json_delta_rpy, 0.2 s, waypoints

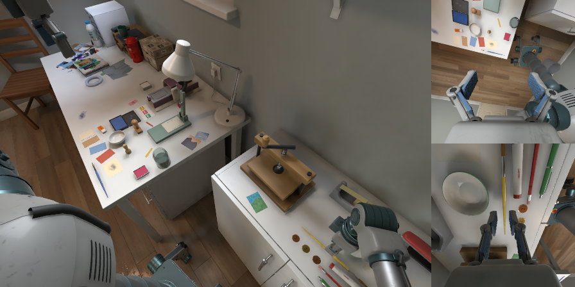R 510 -390 53, -1 0 -100, -99 17 1, 24. L 317 397 507, 0 0 -100, 0 -100 0, 96. Base. Camera 187 -251 752, 45 44 -78, 65 -76 -5

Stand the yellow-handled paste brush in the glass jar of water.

{"right": {"position": {"x": 0.8, "y": -0.1, "z": -21.9}, "rotation": {"roll": 0.0, "pitch": -0.3, "yaw": -0.4}}, "left": {"position": {"x": -0.2, "y": 0.3, "z": -0.3}}, "base": {"forward": 0.1, "left": -0.1, "turn_left": 0.0}}
